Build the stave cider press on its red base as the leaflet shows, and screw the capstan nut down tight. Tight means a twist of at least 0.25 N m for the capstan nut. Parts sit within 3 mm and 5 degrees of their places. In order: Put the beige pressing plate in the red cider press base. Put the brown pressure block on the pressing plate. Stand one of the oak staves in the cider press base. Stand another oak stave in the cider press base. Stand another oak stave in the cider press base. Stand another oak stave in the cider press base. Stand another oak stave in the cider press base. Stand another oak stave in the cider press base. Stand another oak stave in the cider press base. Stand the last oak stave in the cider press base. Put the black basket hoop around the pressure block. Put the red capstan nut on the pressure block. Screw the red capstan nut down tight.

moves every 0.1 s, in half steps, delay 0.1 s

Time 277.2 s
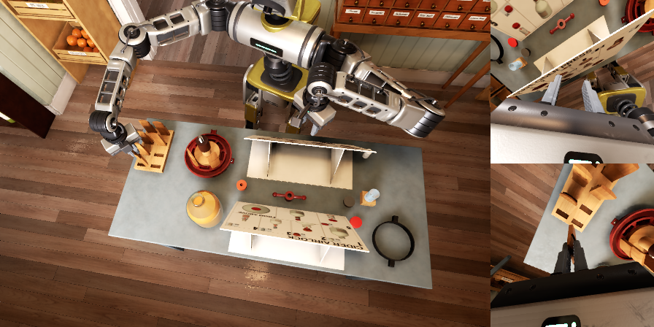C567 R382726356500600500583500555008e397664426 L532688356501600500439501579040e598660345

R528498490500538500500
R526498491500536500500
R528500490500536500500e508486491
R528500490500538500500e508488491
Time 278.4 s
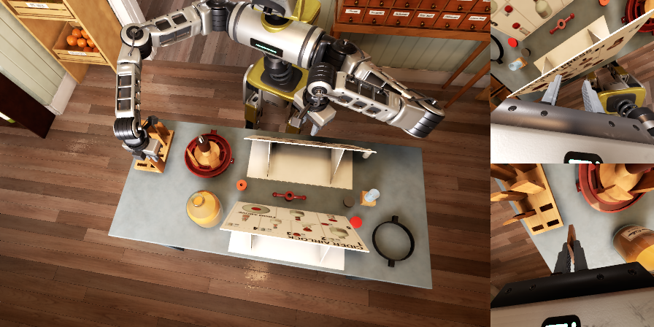C567 R400727350500600500596500473008e401660421 L532688356501600500439501579040e598660345

R532502492499536498500
R532502492500538500500
R531502493500538500500
R532502492500536500500
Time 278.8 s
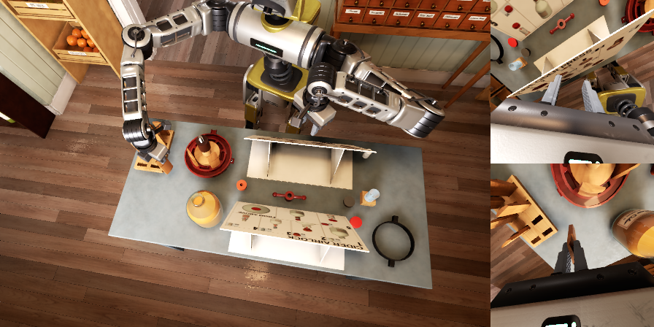C567 R407727348500600500585500447008e403659419 L532688356501600500439501579040e598660345

R533502494500536500500
R532500495500538500500
R532500495500538500500
R532502492500538500500
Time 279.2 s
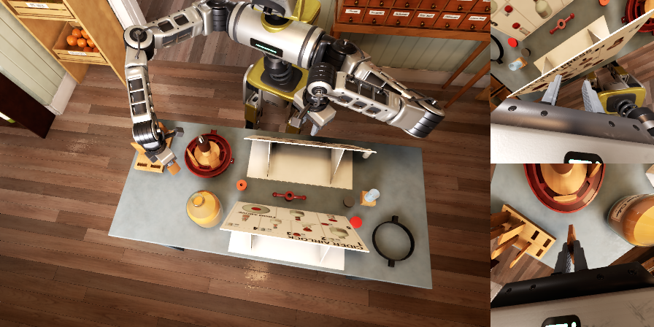C567 R414727347500600500566500425008e405658417 L532688356501600500439501579040e598660345

R532502492500536500500e514490486
R532502492499536498500e514488486
R531502493499538498500
R532502495502538499500
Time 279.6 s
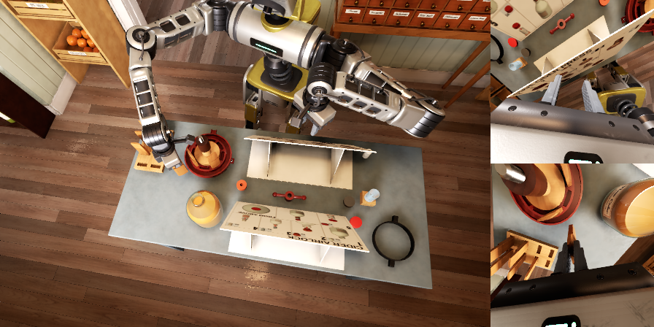C567 R421728345500600500543500410008e407656414 L532688356501600500439501579040e598660345

R532500492500536500500
R532500492500536500500
R533502494500538500500
R532504495500538500500
